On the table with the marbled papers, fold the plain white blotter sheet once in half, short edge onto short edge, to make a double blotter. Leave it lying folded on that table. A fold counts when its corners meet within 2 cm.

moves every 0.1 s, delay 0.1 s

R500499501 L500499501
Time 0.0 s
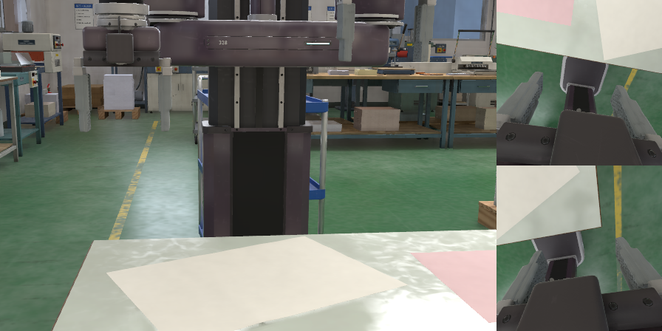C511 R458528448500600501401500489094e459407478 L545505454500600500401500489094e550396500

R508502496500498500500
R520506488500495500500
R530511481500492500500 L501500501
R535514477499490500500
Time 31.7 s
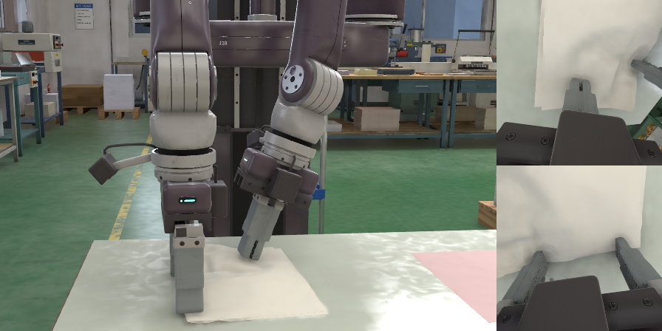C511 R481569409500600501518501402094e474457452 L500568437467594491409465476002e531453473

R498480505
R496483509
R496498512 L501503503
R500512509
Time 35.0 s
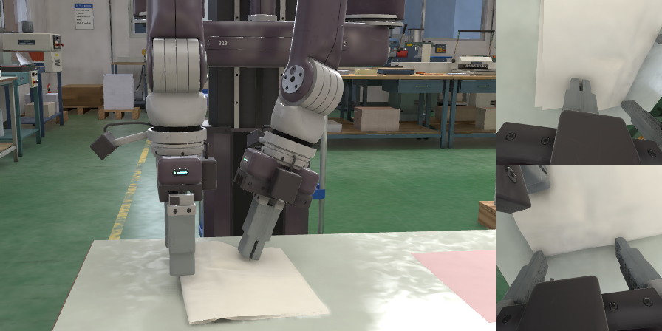C511 R478566426500600500518500402094e473446455 L500568437467594491409465476002e531453473

R502506501
hold
hold
hold
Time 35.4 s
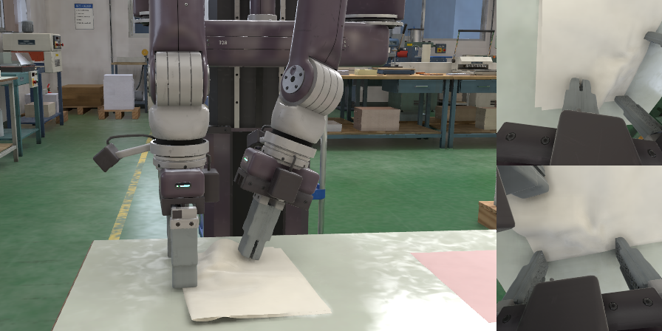C511 R478568426500600501518501402094e474448455 L500568437467594491409465477002e531453473

L502489502
L504473502500500499516
L510460501501500497500
R500502502 L518456503502500494537
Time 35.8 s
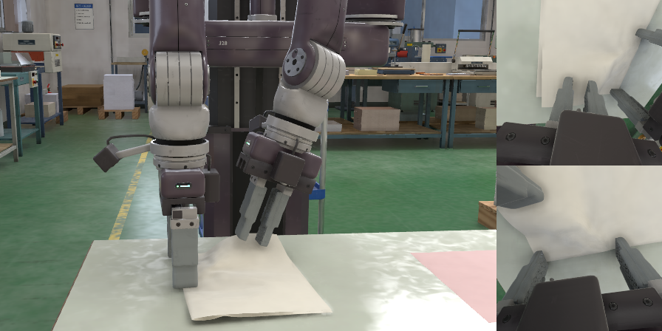C511 R478568426500600501519501402094e474448455 L502558437469594491409467476018e532443474

R500488502 L527459506503500491500
R500472501 L536464508504500489540
R495456501 L542469511504500487538
R488450502 L543475512504500486500
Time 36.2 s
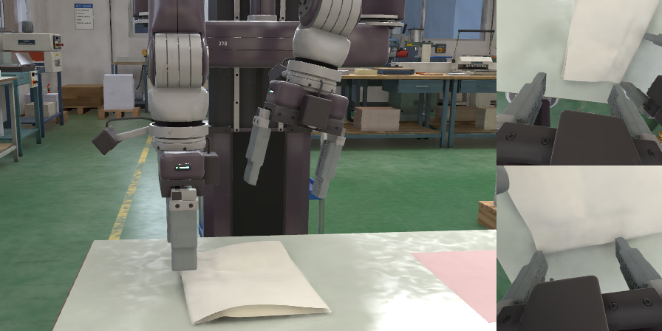C511 R478561426500600500518500402094e474443456 L514544439480598495405479475094e535429476

R480452502 L540481511503500487500
R476459502 L534486508503500489500
R477469502 L525490505503500491500
R482479502 L517494504502500493500
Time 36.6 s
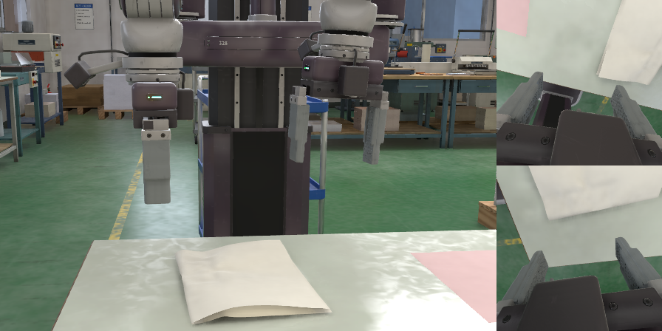C511 R470542426501600499518499402094e468426461 L529536443496600499403495475094e540420478

R490489501 L509497503
R497496501
hold
L501499501
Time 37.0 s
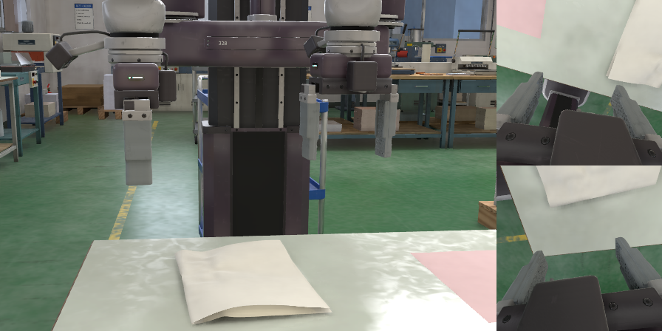C511 R466538426500600500518500402094e464422464 L532536444500600500403500475094e540419479

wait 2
L500499502
hold
L500500502
hold
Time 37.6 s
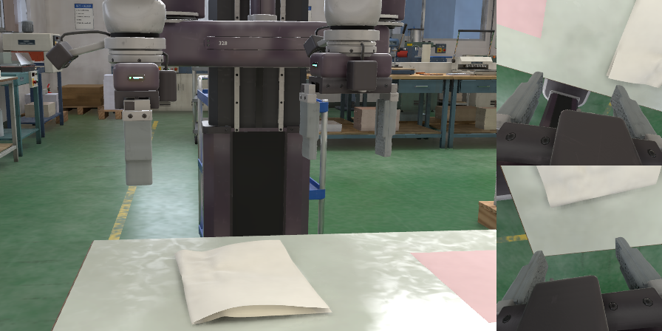C511 R466538426500600500518500402094e464422464 L532535444500600500403500475094e540418479

hold
R500499501
hold
hold
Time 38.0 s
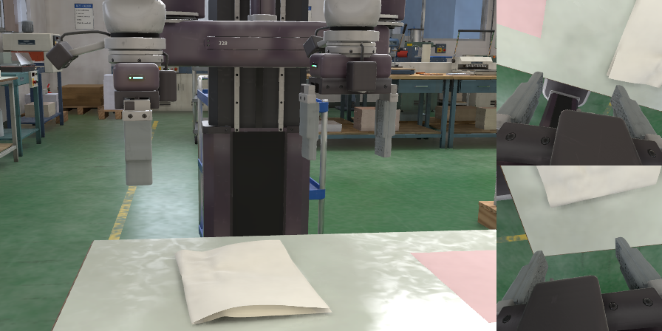C511 R466538426500600500518500402094e464422463 L532536444500600500403500475094e540418479

hold
hold
hold
hold
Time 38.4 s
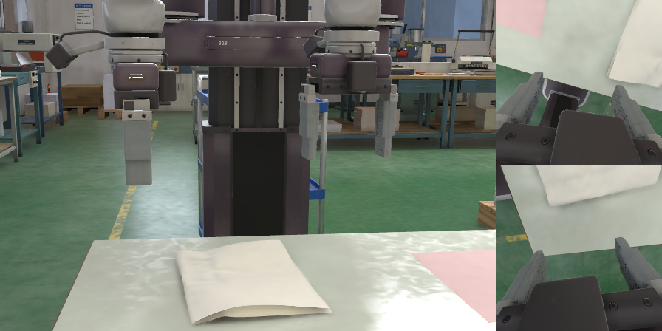C511 R466538426500600500518500402094e464422464 L532536444500600500403500475094e540418479

done
